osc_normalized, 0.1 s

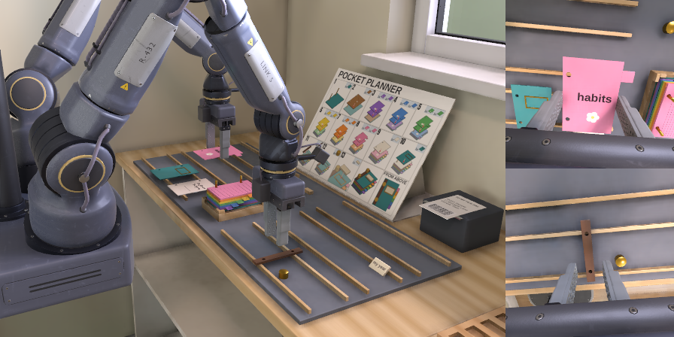R 403 -253 70, 0 0 -100, 1 -100 0, 33. L 476 158 104, -1 0 -100, 1 -100 0, 69. Base. Camera -88 -1059 552, 45 82 -35, 88 -48 1

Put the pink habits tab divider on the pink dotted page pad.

[0.000, 0.000, 0.000, 0.000, 0.000, 0.000, 0.41, -0.033, -0.149, 0.000, 0.000, 0.000, 0.000, -0.11, 0.000, 0.000, 0.000]
